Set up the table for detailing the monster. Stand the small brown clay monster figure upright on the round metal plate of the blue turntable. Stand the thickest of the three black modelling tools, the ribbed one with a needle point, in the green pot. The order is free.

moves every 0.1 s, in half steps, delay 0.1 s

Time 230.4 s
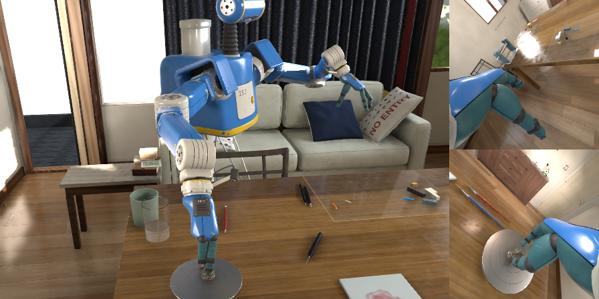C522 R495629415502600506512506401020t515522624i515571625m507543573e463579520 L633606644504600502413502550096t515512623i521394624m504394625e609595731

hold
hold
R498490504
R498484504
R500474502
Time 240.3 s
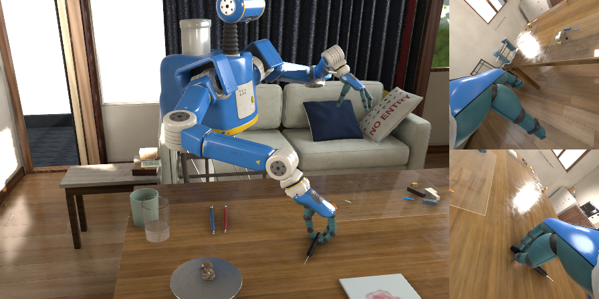C522 R565649473496600505589506456008t515534624i520556625m504557625e468592520 L633606644504600502413502550096t515512623i521394624m504394625e609594731

R498476500
R498474500
R498474502
R500474502
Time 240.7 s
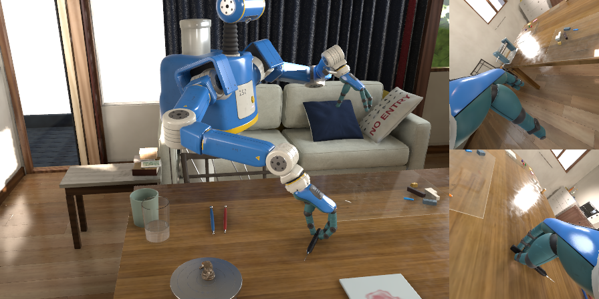C522 R565645472496600505589506456008t515534624i520556625m504557625e468590520 L633606644504600502413502550096t515512623i521394624m504394625e609594731

R500476504
R500482504
hold
R498496502
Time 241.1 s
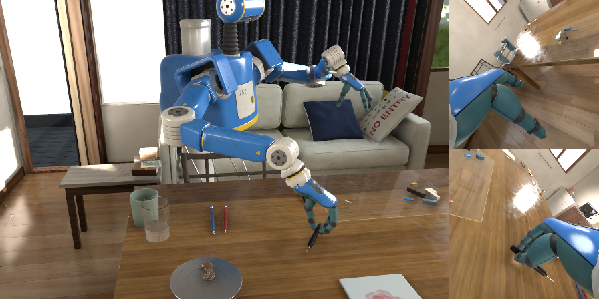C522 R565643472496600505589506456008t515534624i520556625m504557625e468589520 L633606644504600502413502550096t515512623i521394624m504394625e609594731

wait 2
R492486502502502498500
R482474501504504496500
R470456503510508494500
R458444503514510492500
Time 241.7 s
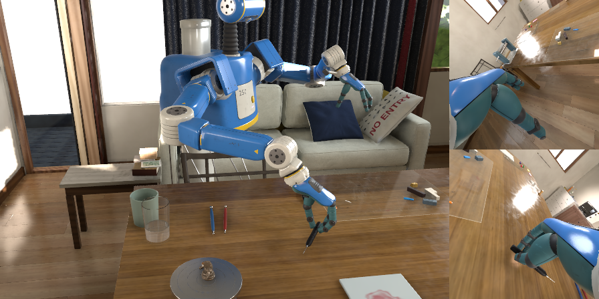C522 R562639472498600509588506454008t515534624i520556625m504557625e465586520 L633606644504600502413502550096t515512623i521394624m504394625e609594731

R448432504516512489500
R444430506518514487500
R440430508520516487500
R440432508520516489500
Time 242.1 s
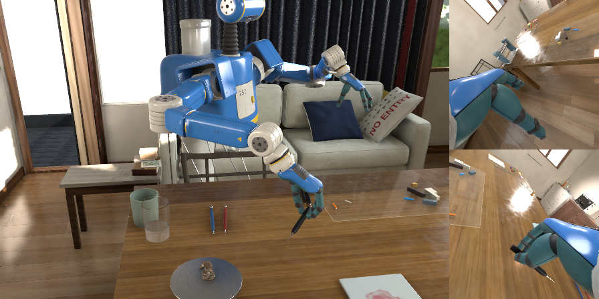C522 R554627473506598519585505447008t515534624i520556625m504557625e454575523 L633606644504600502413502550096t515512623i521394624m504394625e609594731

R440440508520514489500
R440444510520514487500e451476526
R438450510518516485500e443514528
R434454512517518485500e439538530
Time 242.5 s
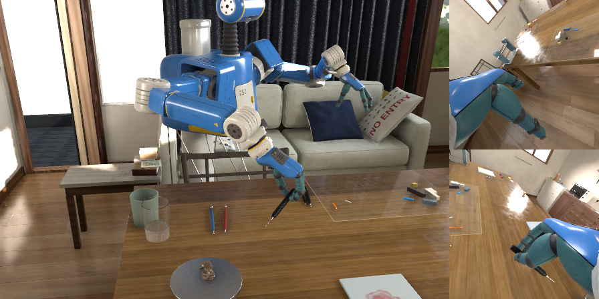C522 R543616475517594531579505440008t515534624i520556625m504557625e444570528 L633606645504600502413502550096t515512623i521394624m504394625e609594731

R434454512513518484500e439544534
R435458516511518482500e441546536
R439458516511518482500
R439462518513518482500
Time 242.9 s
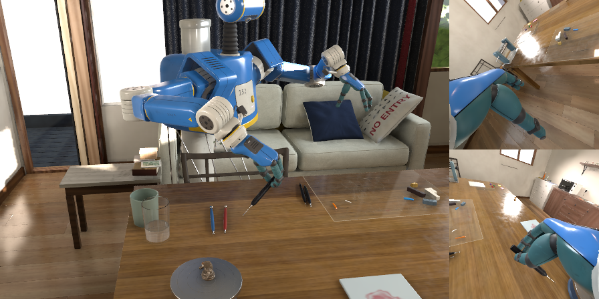C522 R530607476532588535572502430008t515534624i520556625m504557625e432578535 L633606644504600502413502550096t515512623i521394624m504394625e609595731

R439462518513518482500
R439466518513518482500
R439466518511518482500
R439466520511518482500
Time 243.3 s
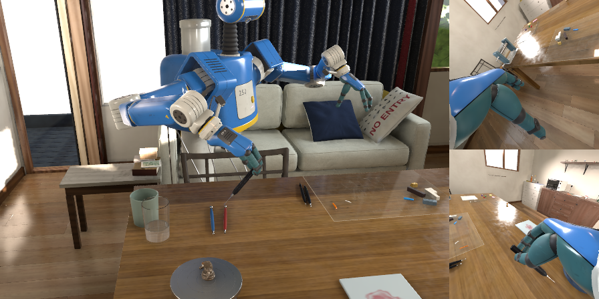C522 R519600479547580537562500422008t515534624i520556625m504557625e423586544 L633606644504600502413502550096t515512623i521394624m504394625e609594731

R439468522513518482500e462524547
R437470522513518482500
R437472522513518482500
R435474524511518482500
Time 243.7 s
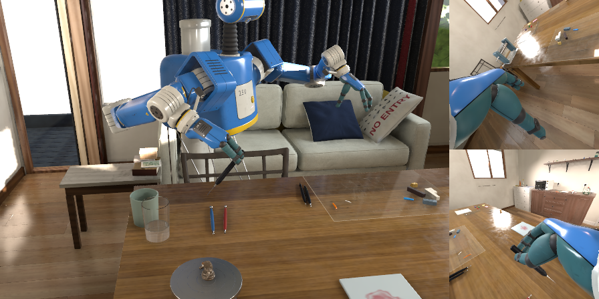C522 R507594482561570536552499414008t515534624i520556625m504557625e416592553 L633606644504600502413502550096t515512623i521394624m504394625e609595731

R435478524511518482500
R433482524511518482500
R431486524513516482500
R431488522513516482500e490548550
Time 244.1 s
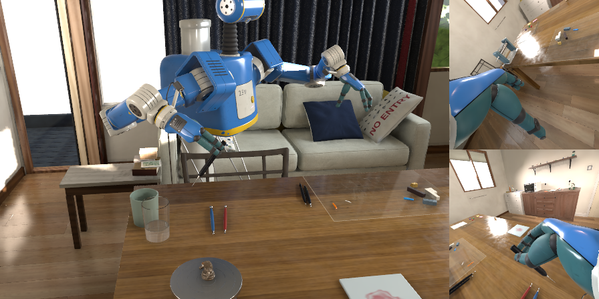C522 R495590486573560532540500408008t515534624i520556625m504557625e411598564 L633606644504600502413502550096t515512623i521394624m504394625e609595731

R427494522511518482500e494552552
R427498522507520482500
R421502524505520482500
R417504523503520484500
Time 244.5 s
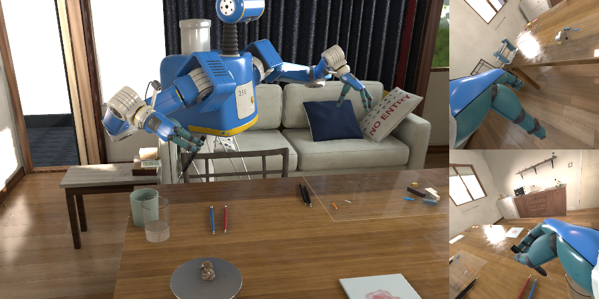C522 R481589489584548526528502404008t515534624i520556625m504557625e410608576 L633606644504600502413502550096t515512623i521394624m504394625e609595731

R411508523503520484500
R409510525503520484500
R415514521503518484500t500512496m501496499
R425514518502516486500
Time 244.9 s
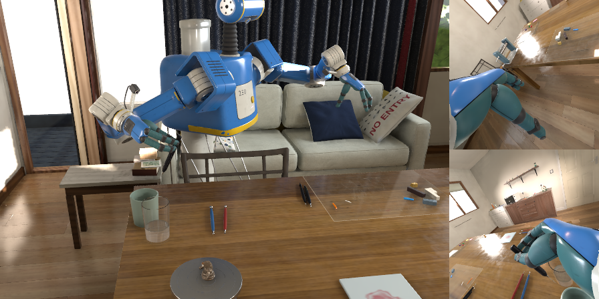C522 R463591493591538514515501401008t515534624i520556625m504557625e410614589 L633606644504600502413502550096t515512623i521394624m504394625e609595731

R444510512500512490500
R460508509500508494500
R480502505500504496500
R492500502
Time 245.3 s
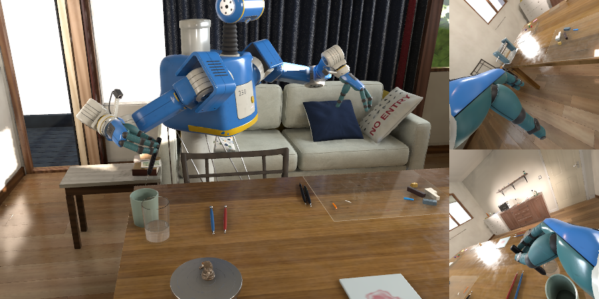C522 R453593494594532507507501400007t514534624i520556625m505557625e411617593 L633606645504600502413502550096t515512623i521394624m504394625e609595731

hold
hold
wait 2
R500502502
R500508502500500502500
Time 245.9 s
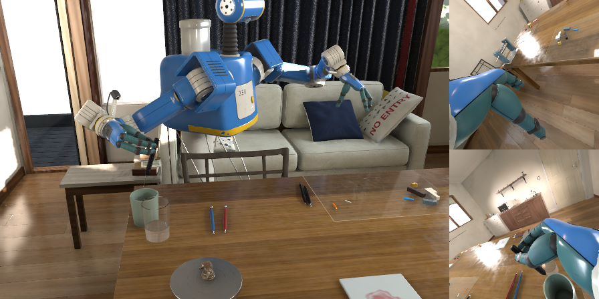C522 R452593494595532507507501400007t514534624i520556625m505557625e411617593 L633606645504600502413502550096t515512623i521394624m504394625e609595731

R500516502
R500522502500500504500
R502528500500500504500
R502532500500502506500
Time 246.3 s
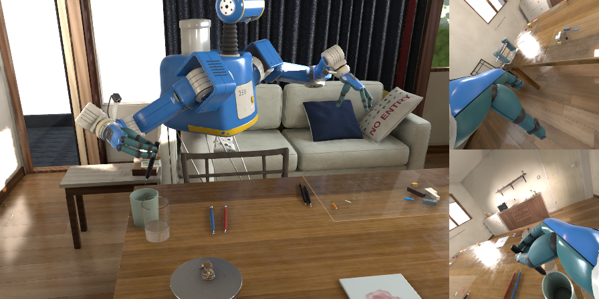C522 R453597494594533507507502400007t514534624i520556625m505557625e412619594 L633606645504600502413502550096t515512623i521394624m504394625e609595731

R502534500500502506500
R500534502500500506500
R500534502500500506500t501511497m500495498
R498534502500500506500e502502508
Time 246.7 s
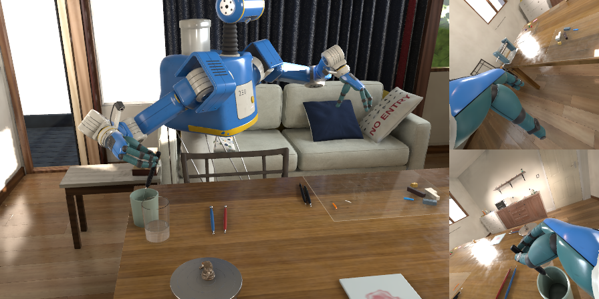C522 R453605494592537507507502400007t514534624i520556625m505557625e413621596 L633606645504600502413502550096t515512623i521394624m504394625e609595731

R498534502500500508500
R496534502500500508500
R496536502500500508500
R496534502500500506500
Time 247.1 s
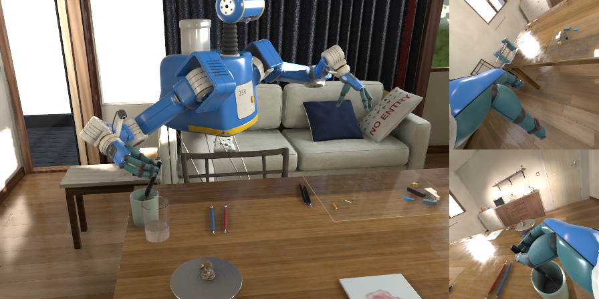C522 R453612494591541507506502400007t514534624i520556625m504557625e414622597 L633606645504600502413502550096t515512623i521394624m504394625e609595731

R496530502502500506500
R494524504500500506500
R494518504
R496514502500500504500
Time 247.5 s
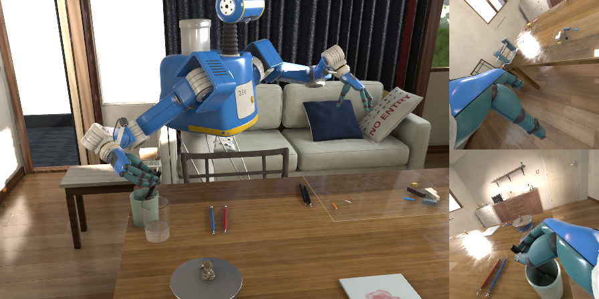C522 R452618494589545507506502400007t514534624i520556625m504557625e414623598 L633606645504600502413502550096t515512623i521394624m504394625e609595731

R498510500
R498508500
R500506502
R500504502
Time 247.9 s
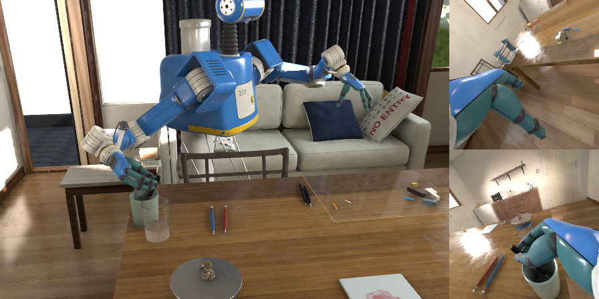C522 R451621494588546507506503400007t514534624i520556625m504557625e415624599 L633606645504600502413502550096t515512623i521394624m504394625e609595731

hold
Rt502512497i500493498
hold
hold
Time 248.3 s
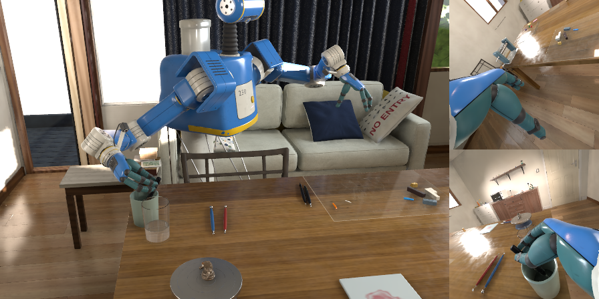C522 R452622494588546507506503400007t515534624i521556625m504557625e415624599 L633606645504600502413502550096t515512623i521394624m504394625e609595731

hold
Rt501506499i500496499m500498499
Rt499500500i499500500m500499500
Rt500498500i500502500m500502500
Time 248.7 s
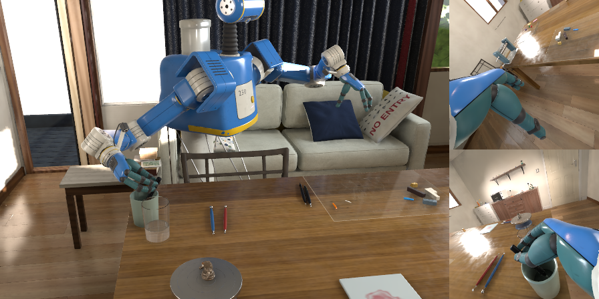C522 R452622494588546507506503400008t515534625i521557626m504557625e415624599 L633606645504600502413502550096t515512623i521394624m504394625e609595731

Rt500496500i500504500m500505500
Rt500491499i500512500m500512500
Rt500487500i500516500m500514500
Rt500490500i500512500m500511500
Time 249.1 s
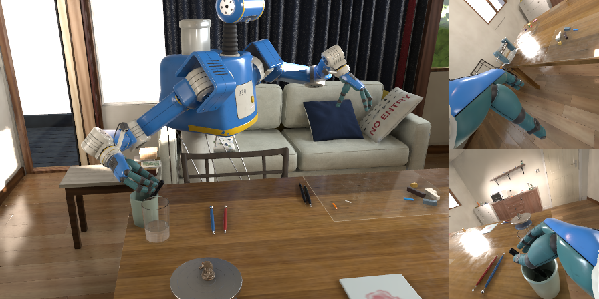C522 R452622494588546507506503400022t515528625i521564626m504565625e415624599 L633606645504600502413502550096t515512623i521394624m504394625e609595731

Rt500495500m500506500
hold
hold
hold
hold
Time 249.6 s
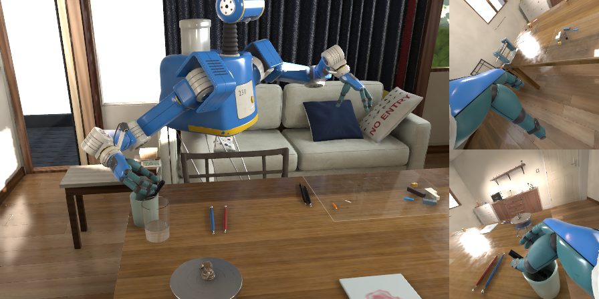C522 R452622494588546507506503400038t515520625i521573626m504573625e415624599 L633606645504600502413502550096t515512623i521394624m504394625e609595731

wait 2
R496490502
R492482502
R484470501
R478462499
R472452501
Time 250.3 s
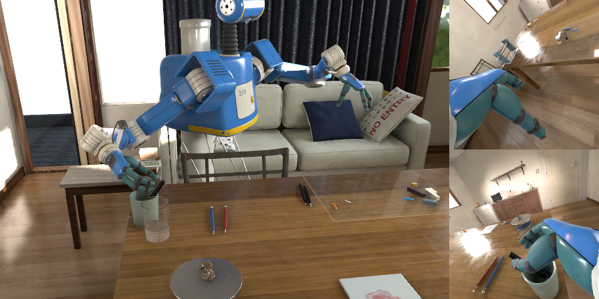C522 R449617494588546507506503400038t515520625i521573626m504573625e413621598 L633606645504600502413502550096t515512623i521394624m504394625e609595731

R468446501t500495500i500505500m500505500
R466444501t500483500i500517500m500517500
R468444501t500480500i500520500m500518500
R468442503m500516500e491482484
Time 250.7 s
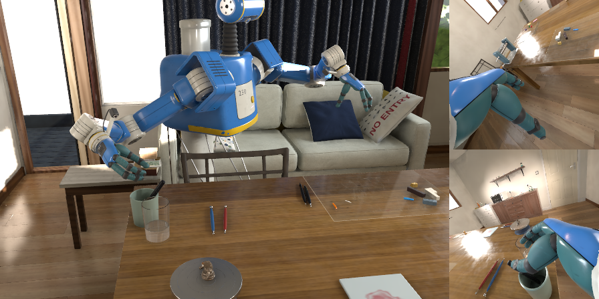C522 R444608494588546507506503400057t515511625i521583626m504583626e410616596 L633606645504600502413502550096t515512623i521394624m504394625e609595731

R466442505e497490480
R466444507e495488482
R464446509e490478488
R464446509e491478484
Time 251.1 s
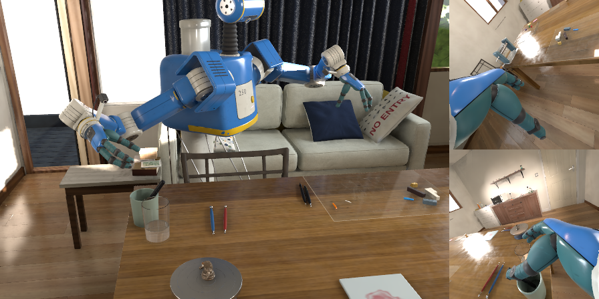C522 R437597495588546507506503400079t515500625i521594626m504594626e408613592 L633606645504600502413502550096t515512623i521394624m504394625e609595731

R466446509e497486478
R470450509
R474456507
R480466507e494486490
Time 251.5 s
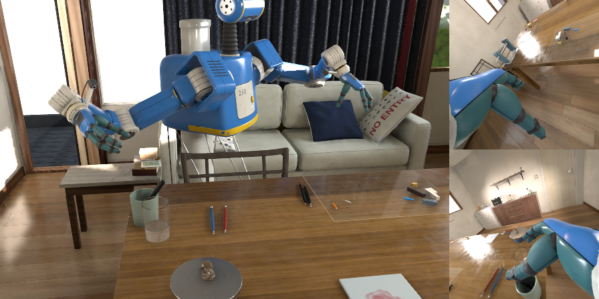C522 R431588496588546507506503400080t515500625i521594626m504595626e407609589 L633606645504600502413502550096t515512623i521394624m504394625e609595731

R486474506e500496488
R492486504
hold
R498498502
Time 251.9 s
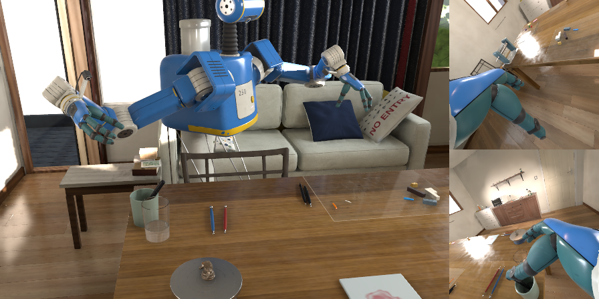C522 R428584497588546507506503400080t515500625i521594626m504595626e407608587 L633606645504600502413502550096t515512623i521394624m504394625e609595731

hold
hold
hold
hold
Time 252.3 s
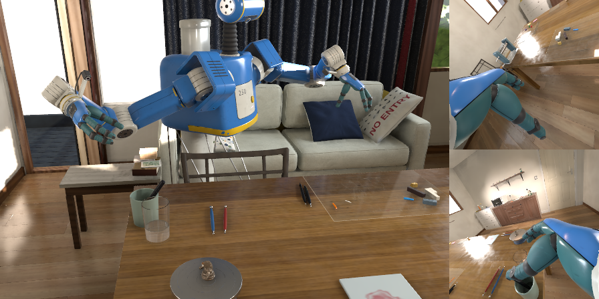C522 R428584497588546507506503400080t515500625i521594626m504595626e407608587 L633606645504600502413502550096t515512623i521394624m504394625e609595731

hold
hold
hold
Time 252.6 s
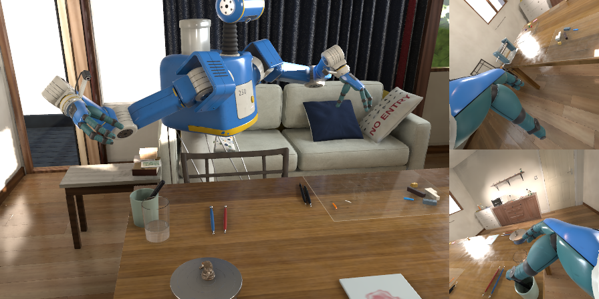C522 R428584497588546507506503400080t515500625i521594626m504595626e407608587 L633606645504600502413502550096t515512623i521394624m504394625e609595731

hold
hold
hold
hold
hold
hold
hold
hold
hold
hold
hold
hold
R500496502
done
